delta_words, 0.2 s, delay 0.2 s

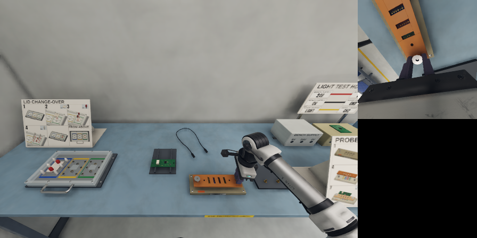R 268 546 318, 0 100 0, 15 0 99, 24. Base. Camera 607, 0 57 82, 100 0 0

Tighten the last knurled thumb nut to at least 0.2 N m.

R right 0 cw 45 close 10
